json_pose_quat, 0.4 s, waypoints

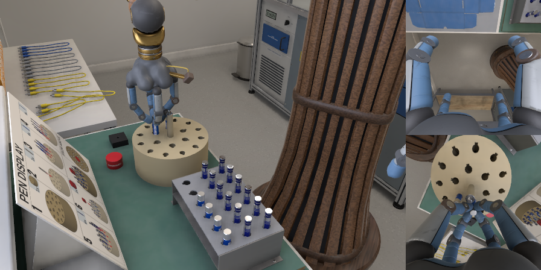R 542 -402 962, 0 0 -100, 74 -67 0, 11, tips 0 -15 178, 15 -1 178, 0 16 177, -15 0 178. L 701 293 1149, 0 0 -100, 20 -98 0, 195, tips 0 110 179, 110 0 179, 0 -110 179, -110 0 179. Camera 1229 142 1482, -72 -41 -56, -50 87 1
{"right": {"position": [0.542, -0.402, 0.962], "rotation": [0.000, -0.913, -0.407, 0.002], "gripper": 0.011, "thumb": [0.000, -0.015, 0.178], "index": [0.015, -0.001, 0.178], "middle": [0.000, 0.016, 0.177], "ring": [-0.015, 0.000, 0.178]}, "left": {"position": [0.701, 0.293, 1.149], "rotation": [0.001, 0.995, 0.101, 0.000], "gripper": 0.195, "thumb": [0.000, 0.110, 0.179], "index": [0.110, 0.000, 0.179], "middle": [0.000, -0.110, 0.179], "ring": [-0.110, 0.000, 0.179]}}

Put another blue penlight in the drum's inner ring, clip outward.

{"right": {"position": [0.542, -0.403, 0.952], "rotation": [0.000, -0.913, -0.407, 0.000], "gripper": 0.000, "thumb": [0.000, -0.009, 0.175], "index": [0.004, 0.000, 0.172], "middle": [0.000, 0.006, 0.173], "ring": [-0.005, -0.001, 0.173]}}
